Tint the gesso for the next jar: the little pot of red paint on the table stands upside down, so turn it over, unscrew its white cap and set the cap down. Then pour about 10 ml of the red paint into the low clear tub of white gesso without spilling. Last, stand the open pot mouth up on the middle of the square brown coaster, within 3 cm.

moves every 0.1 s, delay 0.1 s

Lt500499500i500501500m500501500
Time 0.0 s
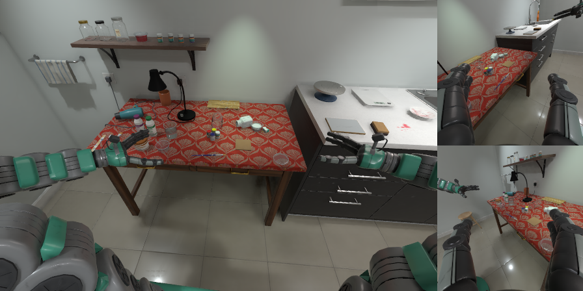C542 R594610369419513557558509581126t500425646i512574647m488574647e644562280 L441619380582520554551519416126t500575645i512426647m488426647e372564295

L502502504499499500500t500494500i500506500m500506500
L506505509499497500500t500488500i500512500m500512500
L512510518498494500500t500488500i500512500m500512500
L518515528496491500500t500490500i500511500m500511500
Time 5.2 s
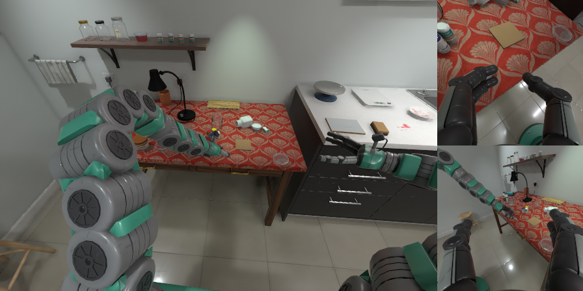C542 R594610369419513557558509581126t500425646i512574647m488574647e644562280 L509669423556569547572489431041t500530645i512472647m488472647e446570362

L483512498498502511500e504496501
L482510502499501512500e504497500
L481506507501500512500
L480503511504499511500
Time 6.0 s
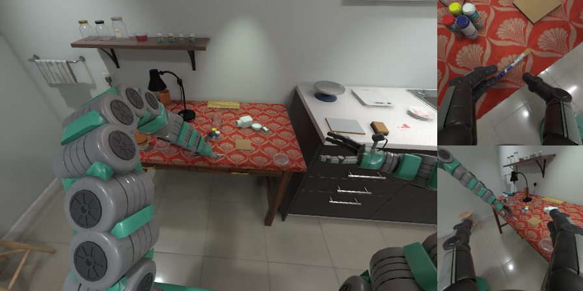C542 R594610369419513557558509581126t500425646i512574647m488574647e644562279 L492675430532580551573514433041t500530645i512471647m488471647e448569363

L484501521506486502500e509506503
L488501520506485500500e509507503
L491499519507485499500e509507503
L494497518507487497500e509507503
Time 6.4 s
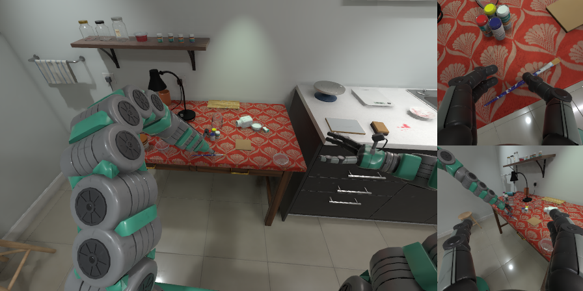C542 R594610369419513557558509581126t500425646i512574647m488574647e644562279 L486675439519576562584520450041t500530645i512471647m488471647e450571364

L496495519508488495500e508507503
L500494518508489494500e508508503
L502492517509491494500e508507502
L505491515508492494500e507506502
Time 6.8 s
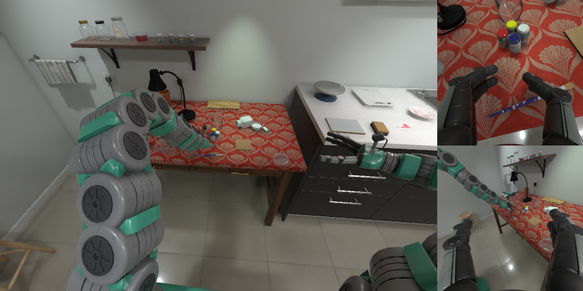C542 R594610369419513557558509581126t500425646i512574647m488574647e644562279 L484672447514567573593518466041t500530645i512471647m488471647e454573365

L506490514508493493500e506506502
L507490512508495492500e505506502
L508490510507496492500e504505501
L507490510507496493500e503505501
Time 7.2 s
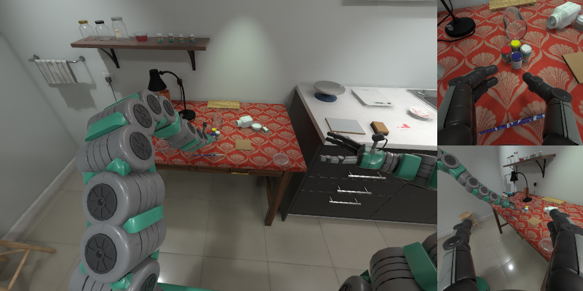C542 R594610369419513557558509581126t500425646i512574647m488574647e644562279 L487668453514557581597511476041t500530645i512471647m488471647e457576366

L507491508506497494500e503505501
L508493506505499494500e503504501
L507494505504499495500
L505495504503499496500
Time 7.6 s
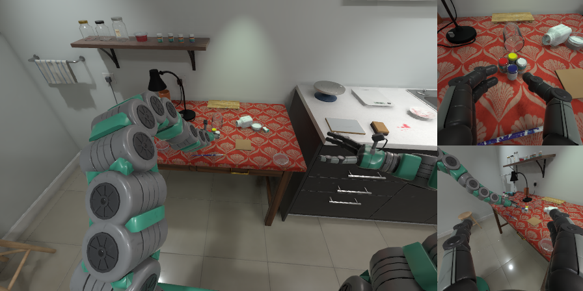C542 R594610369419513557558509581126t500425646i512574647m488574647e644562279 L490664456516550585598503480041t500530645i512471647m488471647e458577367

L504496502502499497500
L502498501
L501500501501500499500
hold
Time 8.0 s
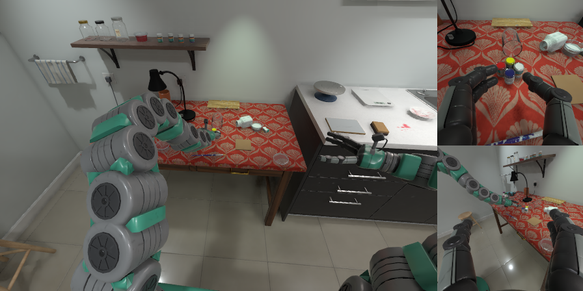C542 R594610369419513557558509581126t500425646i512574647m488574647e644562280 L492662457516547587598500481041t500530645i512471647m488471647e458578367

L500500500
Le504497501
hold
hold
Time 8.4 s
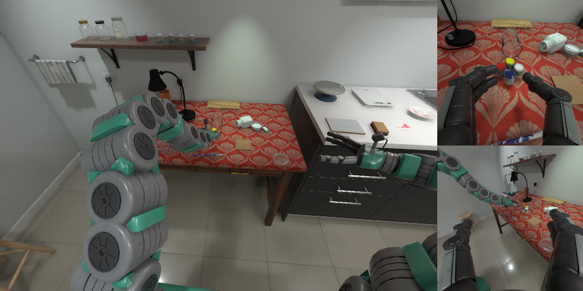C542 R594610369419513557558509581126t500425646i512574647m488574647e644562280 L492662457517547587598500481041t500530645i512471647m488471647e458578367

L501508502t500499500i500501500m500501500
L502516505t500497500i500502500m500502500
L502525509500499500500t500494499i500505499m500505499
L502530512t500499500i500501500m500501500
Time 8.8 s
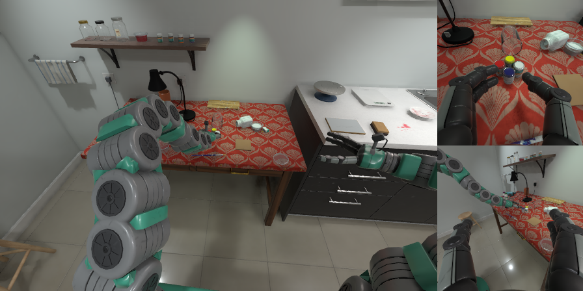C542 R594610369419513557558509581126t500425646i512574647m488574647e644562280 L492667459517547587598500481038t500528645i512473647m488473647e459581368

L503528513500499500500t500502500i500499500m500499500
L503521512
L503515511
L502508511
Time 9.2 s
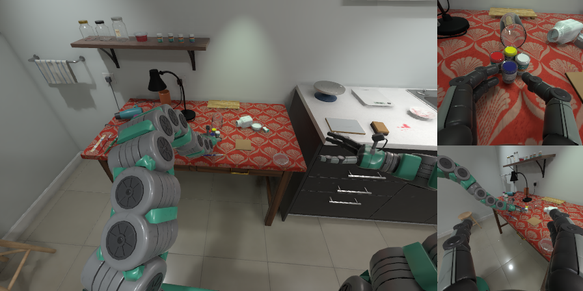C542 R594610369419513557558509581126t500425646i512574647m488574647e644562279 L493678464516547587598500482038t500528645i512473646m488473646e463591373

hold
L501501502
hold
hold
hold
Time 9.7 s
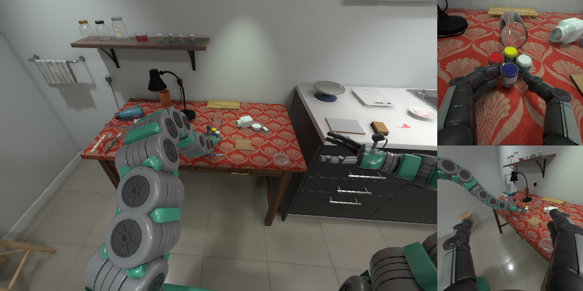C542 R594610369419513557558509581126t500425646i512574647m488574647e644562279 L494679466516547587598500482039t500529645i512473646m488473646e465594375

Lt500498500i500502500m500502500
Lt500496500i500505500m500505500
Lt500496500
Lt500496500i500505500m500505500
Lt500496500i500505500m500505500
Lt500496500i500505500m500505500
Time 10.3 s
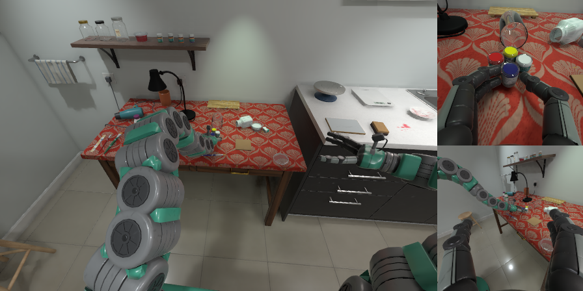C542 R594610369419513557558509581126t500425646i512574647m488574647e644562280 L494679466516547587598500482029t500524645i512478646m488478646e465594375

Lt500496500i500505500m500505500
Lt500499500i500501500m500505500
Lt500501500i500499500m500505500
Lt500498499i500503499m500501499
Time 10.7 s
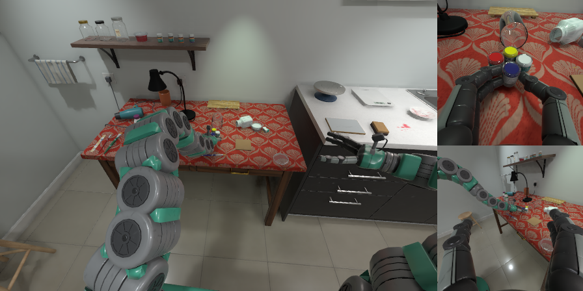C542 R594610369419513557558509581126t500425646i512574647m488574647e644562280 L494679466516547587598500482024t500522645i512480647m488483647e465594375

Lt500491497i500508497m500504498
Lt500485495i500511497m500507497
Lt500484494i500512496m500509496
Lt500486495m500509497
